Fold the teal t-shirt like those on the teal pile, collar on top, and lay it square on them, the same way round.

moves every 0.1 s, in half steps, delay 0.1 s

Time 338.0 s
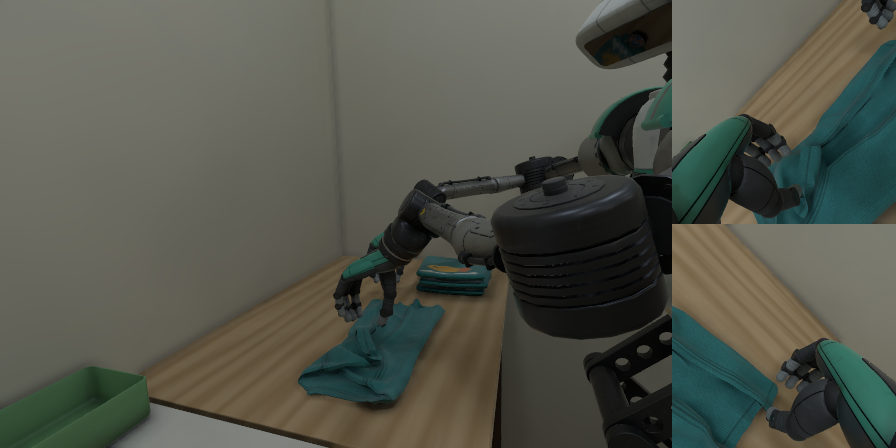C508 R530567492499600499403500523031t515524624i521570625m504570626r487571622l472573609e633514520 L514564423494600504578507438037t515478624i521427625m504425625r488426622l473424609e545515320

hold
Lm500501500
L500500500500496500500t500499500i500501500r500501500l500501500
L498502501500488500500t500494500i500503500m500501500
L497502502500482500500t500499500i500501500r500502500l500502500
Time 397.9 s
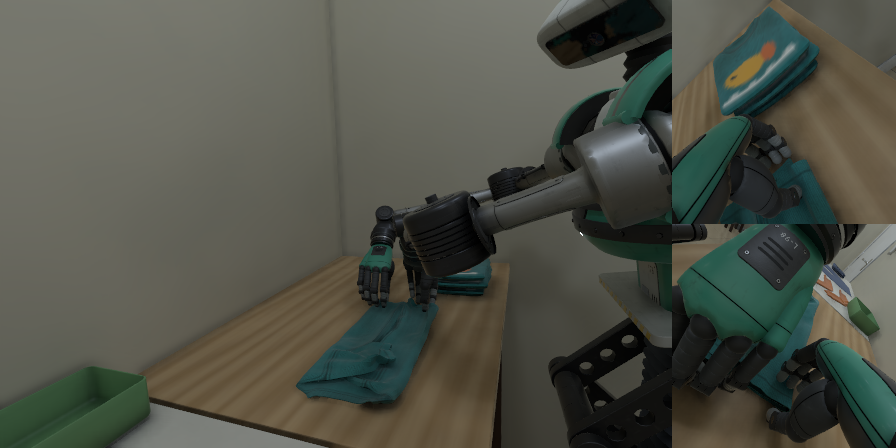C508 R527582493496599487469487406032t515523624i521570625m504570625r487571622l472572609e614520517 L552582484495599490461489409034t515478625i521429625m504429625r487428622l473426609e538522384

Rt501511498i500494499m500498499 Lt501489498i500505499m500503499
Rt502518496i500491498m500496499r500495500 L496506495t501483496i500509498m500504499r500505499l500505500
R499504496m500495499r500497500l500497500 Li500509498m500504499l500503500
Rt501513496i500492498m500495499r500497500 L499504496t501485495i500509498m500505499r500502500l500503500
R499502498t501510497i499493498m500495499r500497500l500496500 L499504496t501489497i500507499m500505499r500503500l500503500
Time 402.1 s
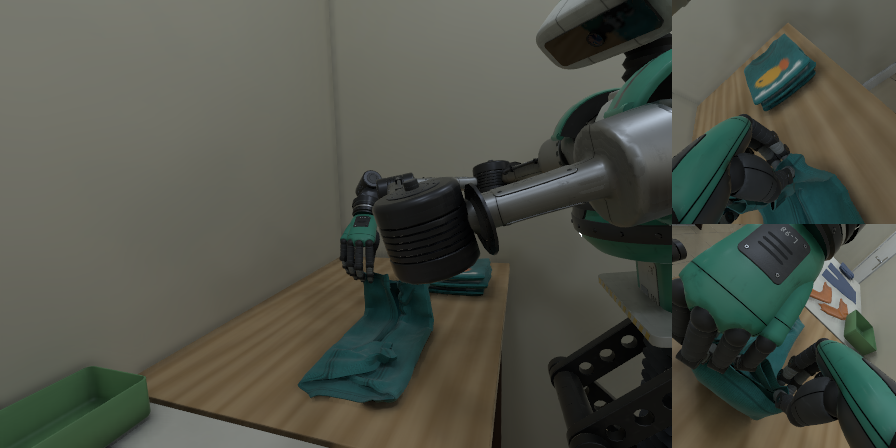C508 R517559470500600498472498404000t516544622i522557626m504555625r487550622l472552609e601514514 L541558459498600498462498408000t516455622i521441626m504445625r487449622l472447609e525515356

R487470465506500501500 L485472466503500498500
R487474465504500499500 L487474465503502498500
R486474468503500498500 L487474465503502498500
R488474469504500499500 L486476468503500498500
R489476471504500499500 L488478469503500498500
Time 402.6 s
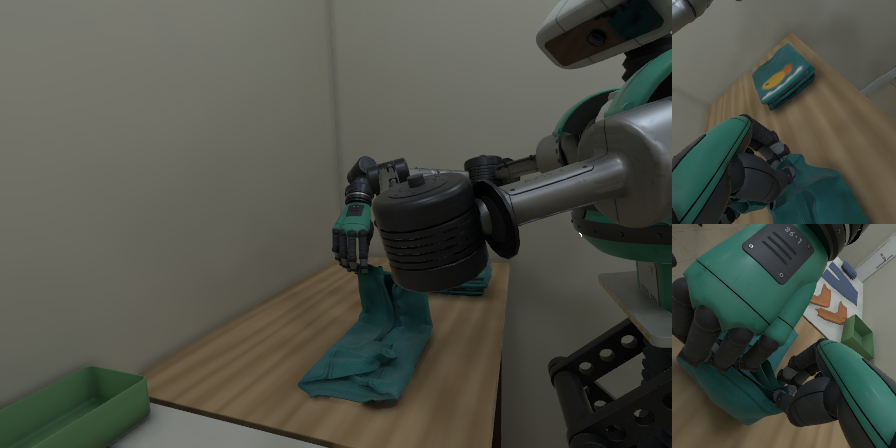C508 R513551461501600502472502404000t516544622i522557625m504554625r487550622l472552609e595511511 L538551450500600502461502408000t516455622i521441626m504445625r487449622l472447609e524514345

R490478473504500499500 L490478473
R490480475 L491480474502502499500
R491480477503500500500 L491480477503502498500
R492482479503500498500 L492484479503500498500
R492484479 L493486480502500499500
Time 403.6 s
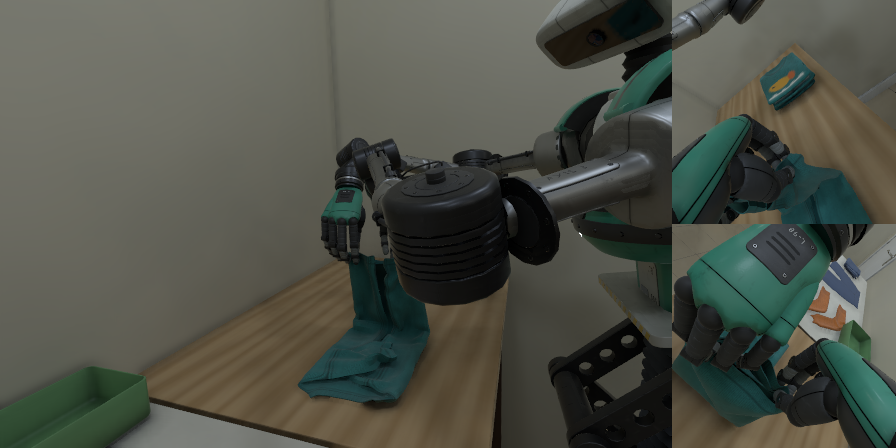C508 R509544452502600507472507404000t516544622i522557625m504554625r487550622l472552609e587507506 L534543440502600506460506408000t516455622i521441626m504445625r487449622l472447609e525512335

hold
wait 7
R497498492502500499500 L497500492502500499500
R493496483 L493498483
R490496475503500498500 L490498475504500499500
R490498473504500499500e482488486 L490500473
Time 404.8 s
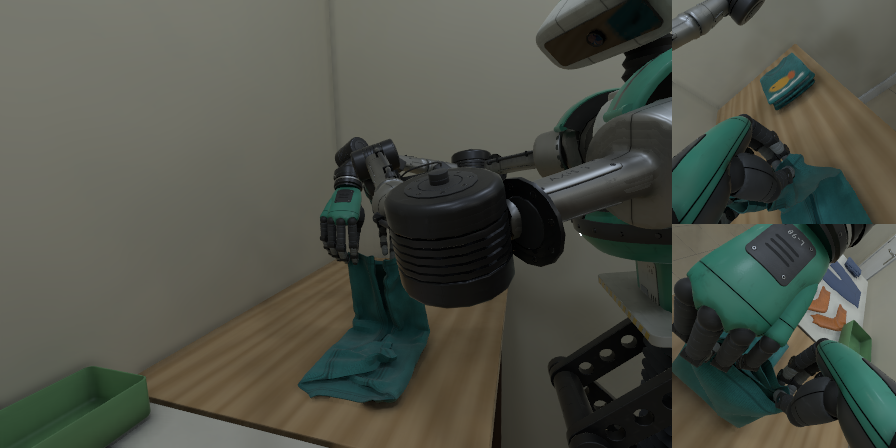C508 R508543449502600507472508404000t516544622i522557625m504554625r487550622l472552609e584507504 L533543438502600507460507408000t516455622i521441626m504445625r487449622l472447609e526513331

R489498471 L489502471503502498500
R489498471503500500500 L487500472503502498500
R488500469504500499500 L486502471503500498500
R486502468504500499500 L485506466503500498500
R485506466 L485508466503502498500
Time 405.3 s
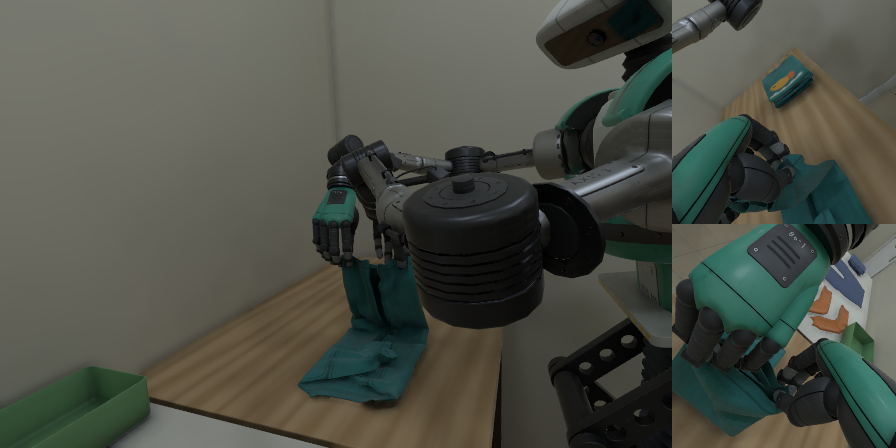C508 R505543442503599511472512405000t516544622i522556625m504554625r487550622l472552609e578505499 L529544431504599510460511409000t516455622i521441626m504445625r487449622l472447609e529514323

R485510466503502500500 L485510466503502498500e513498466
R488516467504502499500 L485516466503500498500
R486520468 L485520466
R485524466502500499500 L488524467502500499500
R486528468503500500500 L488528467503502498500
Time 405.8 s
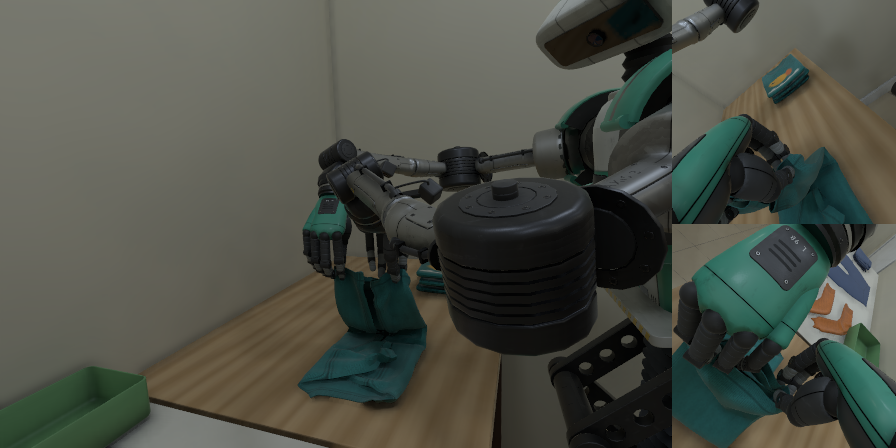C508 R501547433504599514471515405000t516544622i522556625m504554625r487550622l472552609e573506491 L525548421506599513460515410000t516455622i521441626m504445625r487449622l472447609e533515314

R489532468503500500500 L488530467
R490532470504500499500 L486532468502500499500
R489532471 L489534471502500499500
R489534471503502500500e486504473 L490536473503500500500
R490536473 L490536473503500500500
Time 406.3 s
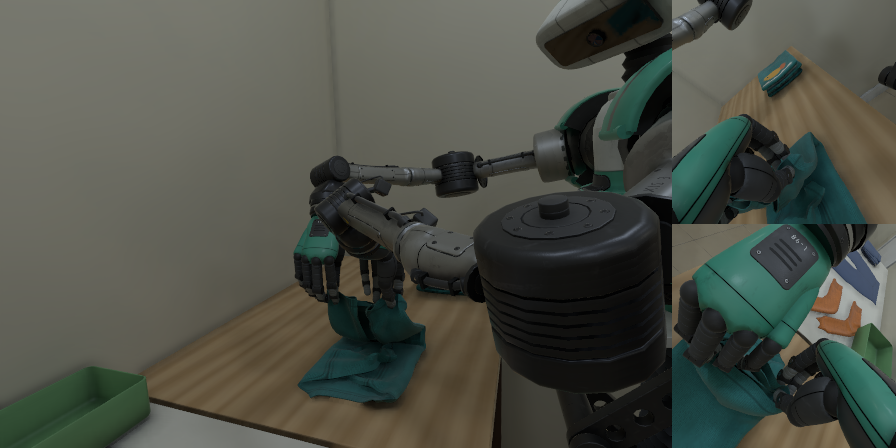C508 R498556424505598517471518406000t516544622i522556625m504554625r487550622l472552609e569508484 L522557413507598516459517410000t516455622i521441626m504445625r487449622l472447609e538517307

R490532473 L490534473502502499500
R491532474502500499500 L491532474
R492532476 L491530477502500499500
R492530479 L491530477502500499500
R491528481501502502500 L491530477
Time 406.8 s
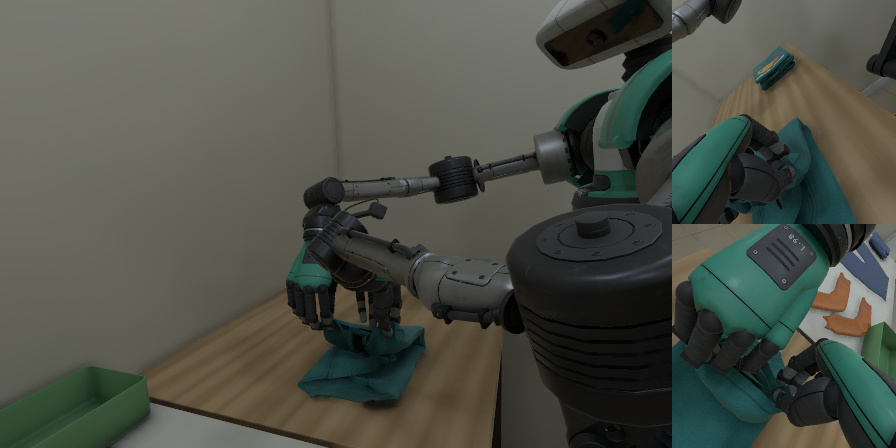C508 R495566418507598518471519406000t516544622i522556625m504554625r487550622l472552609e566511476 L519566406508598518459520411000t516455622i521441626m504445625r487449622l472447609e541519304

R493528483503502500500 L493526480502502499500
R494526482 L493524483
R495522484 L494522485
R495520486501500502500 L495520486
R495518489 L495518486
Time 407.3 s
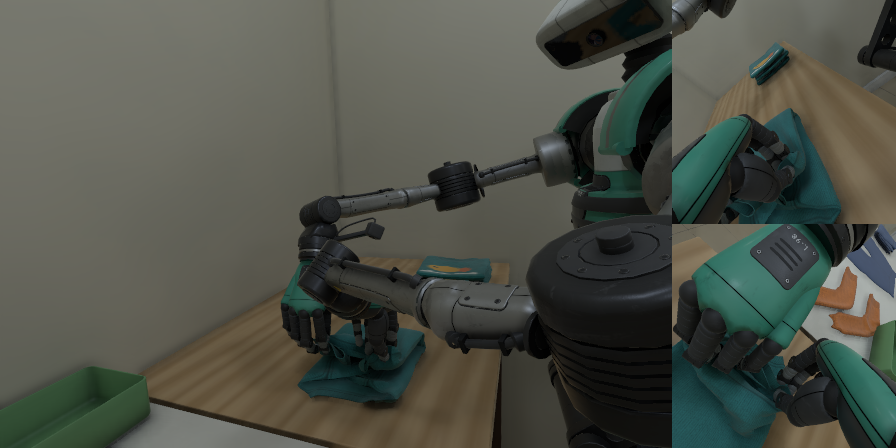C508 R493573413507598519470521407000t516544622i522556625m504554625r487550622l472552609e565514470 L517573401509598519458521412000t516455622i521441626m504445625r487449622l472447609e543520302

R496514488 L495516489502500499500
R497508492 L497510492
hold
R500500500
hold
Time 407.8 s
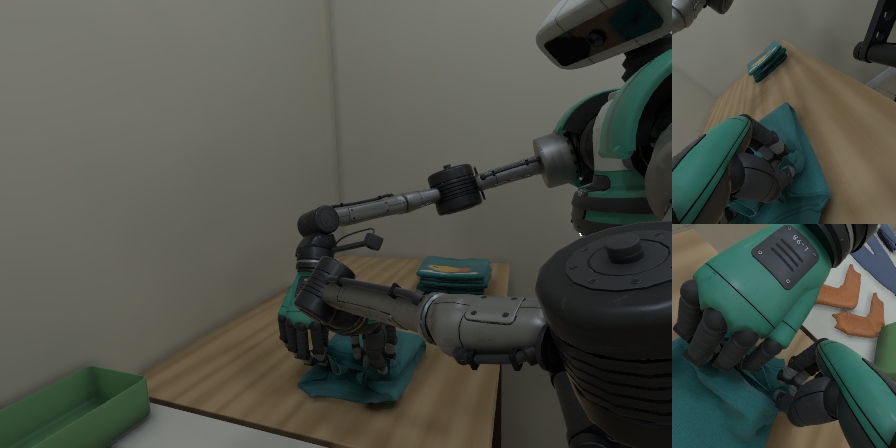C508 R492575411506598520470521407000t516544622i522556625m504554625r487550622l472552609e564515468 L516576399509598519458522412000t516455622i521441626m504445625r487449622l472447609e544521302

hold
hold
R500498500502500499500
hold
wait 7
R499506496500504500500 L496502495498500501500e497492500
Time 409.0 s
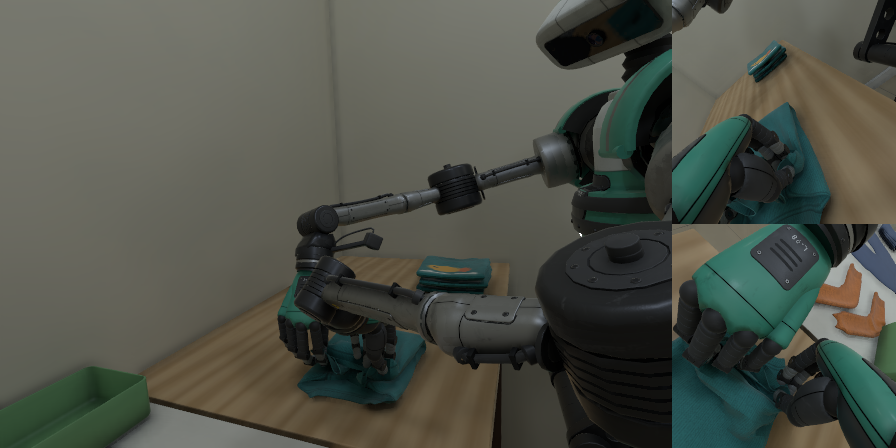C508 R492575411507598521470522407000t516544622i522556625m504554625r487550622l472552609e564515467 L516576399509598519458521412000t516455622i521441626m504445625r487449622l472447609e544521302

R499512491 L495508489
R496514488500504500500 L495510489
R496514488 L496512491
R496510491500500500500 L496510491
R496506495 L497508492
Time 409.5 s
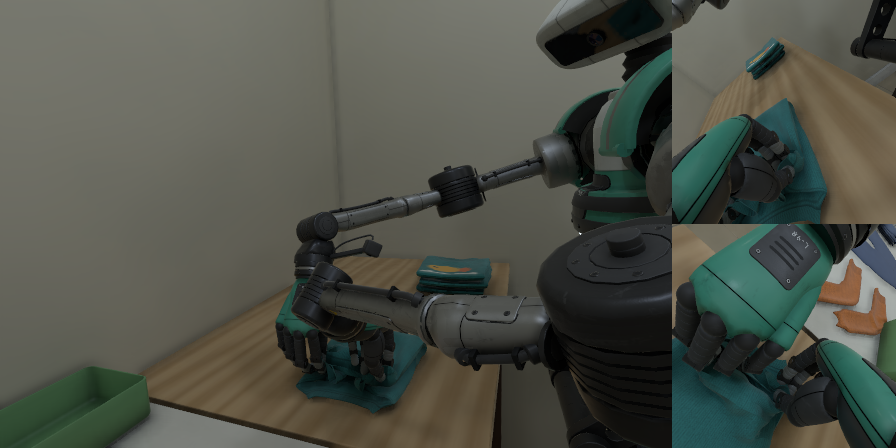C508 R491578409508598520467522408000t515544622i522556625m504554625r487550622l472552609e564516464 L515578397509598519458521412000t516455622i521441626m504445625r487449622l472447609e544520301

R499504496t501508497i499491497m500498499r500502500l500502500 L498504494t501492497i500511497m500502499r500498500l500498500
R498502494t500498500i499497499m500501500r500506500l500506500 L499502496t500502500i500505498m500498500r500494500l500494500
R497502492t500488502i499505500m500508501r500514501l500512500 L498502494t499513502i500497499m500493500r500489500l500492500
R497500492t500491503i499502500m500504501r500507500l500506500 L497500492t499510502i500500499m500496500r500494500
R496500491t500485502i500509500m500508500r500509500l500508500 L496500491t499515502i500493500m500491501r500492500l500493500
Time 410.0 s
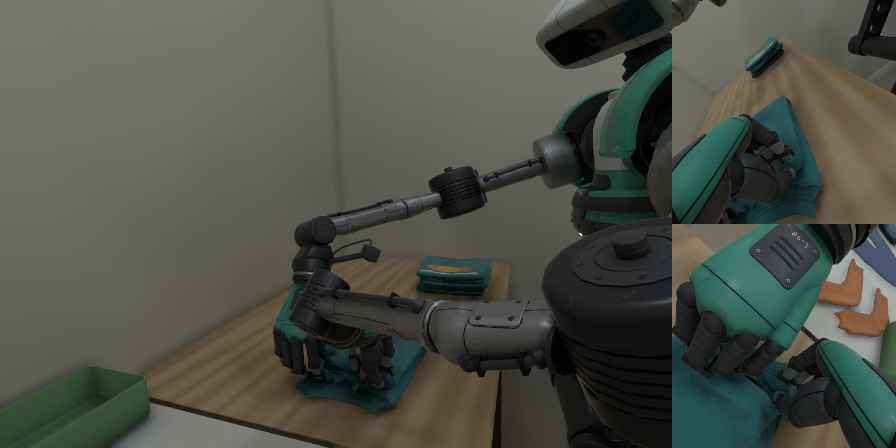C508 R491579407508598520467522408004t515538623i521558625m504558625r487559622l472560609e564516461 L514579395509598519458521412006t515462623i521441625m504441624r487441622l472441609e545520300

R495498489t500495501i500503500m500502500r500501499l500503500 L495500489t500506501i500497501m500496501r500497500
R495498486t500493500i500507500m500507500r500507500l500508500 L494498485t500508500i500492500m500492500r500492500l500492500
R493496487t500500499i500501500m500501500r500501500l500502500 L494496485t500501500i500498500m500499500r500497500l501496500
R492494486498500501500t500494500i500506500m500506500r500507500l501506500 L494494485498500501500t500506500i500494500m500494500r500493500l501492500
R491492487496500501500t500499500i500501500m500501500r500501500l501501500 L495492486497500502500t500502500i500498500m500498500r500498500l500497500
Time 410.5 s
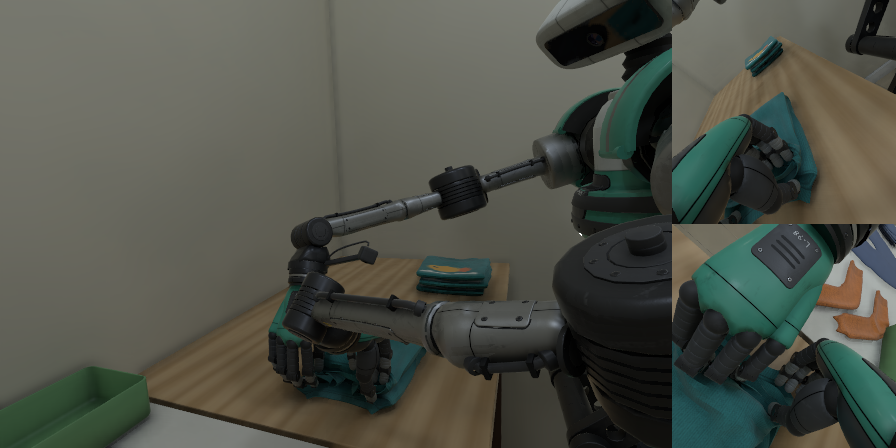C508 R489579404508598520467522408020t515529624i521565625m504565625r487565622l472567609e563515456 L512579392509598519458521412024t515473624i521434625m504434625r487433622l472432609e545519299

R493488490494500502500t500493500i500506500m500507500r500507500l500507500 L497488490495500504500t500507500i500493500m500493500r500493500l500493500
R495482496t500498500i500502500m500502500r500501500l500502500 L501482494t500501500i500499500m500499500r500499500l500499500
R497478502497500502500t500493500i500507500m500507500r500507500l500507500 L503478500496500501500t500506500i500494500m500494500r500494500l500494500
R499478506497500502500t500493500i500507500m500506500r500506500l500506500 L505478504494500502500t500505500i500495500m500495500r500495500l500495500
R501486504t500494500i500506500 L505486504
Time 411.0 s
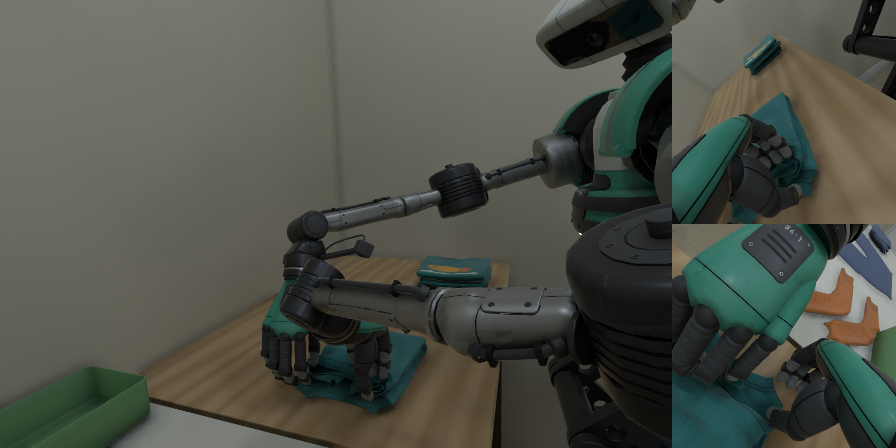C508 R487575402506598516467517407034t515522624i521572625m504572625r487572622l473574609e563514457 L512575390507599515458516411037t515479624i521427625m504427625r487427622l472424610e545517298

R501494502497500500500 Lm500498500
R500498500
R500500500500500500500
hold
hold
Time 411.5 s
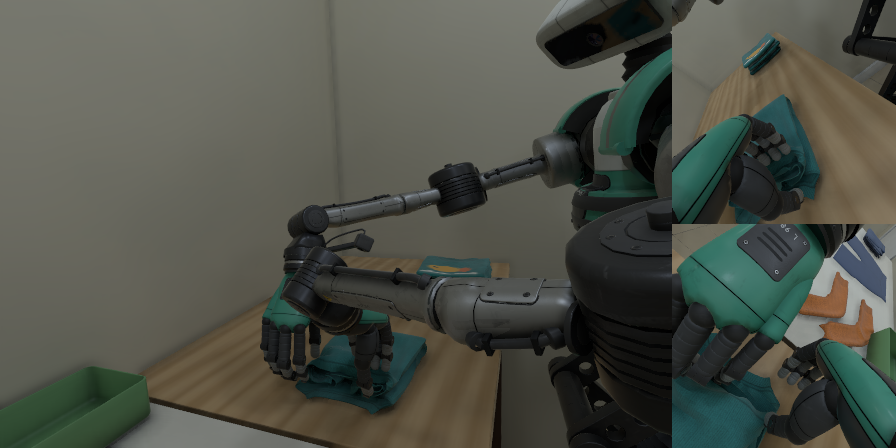C508 R487574403506599515467516407043t515518624i521576625m504576625r487576622l472578609e563514458 L512574390506599514457515411044t514482624i521424625m504424625r487423622l472421610e545517298

hold
R500498503500504500500m500501500r500501500l500501500 L503498500500496500500
R500500503498508501500t500499500i500501500e499494513 L503498500500492500500t501501500i500499500m500499500
R498500504498510501500l500501500e501496514 L504500502500488500500
R499500506498512501500t500498500i500501500m500501500r500502500l500502500 L504500502502484499500r500499500l500499500
R499502506498514501500i500501500 L506502501502482499500t500501500
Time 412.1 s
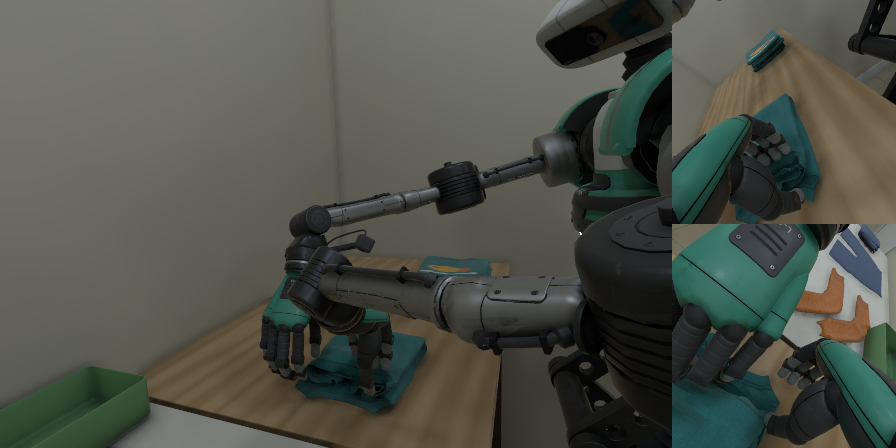C508 R487574403506599514461515409044t515517624i521577625m504577625r487577622l472579609e563514461 L513574390505599514464515408045t515483624i521423625m504423625r487423622l472421610e547516296

R499502506498514501500i500501500m500502500 L506500501500482500500t500501500i500499500m500499500r500498500l500498500
R498504504498514501500t500499500i500501500 L507504500500480500500
R499506506498516501500 L506506501500480500500t500501500
R500508503498514501500 L504508502500484500500
R498510504498508501500 L504510502500488500500
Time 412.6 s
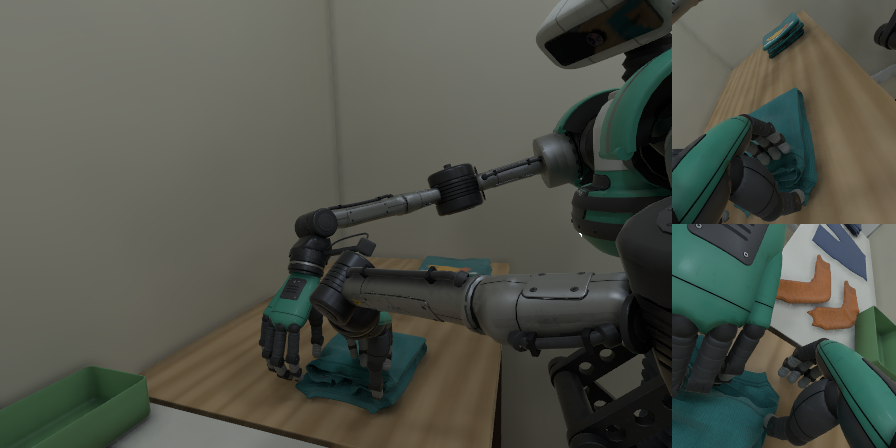C508 R487575405507599512449514415047t515515624i521578625m504579626r487579622l472581609e564515465 L514575390503599515481515403047t515484624i521422625m504422625r487421622l472419610e550514292

R498512504500506500500 L503514500500492500500
R500514503 L502514499501496502500
R502514499500502500500 L500514500501496502500
R502512499500502500500 L501514502500496500500
R500512500 L501512502
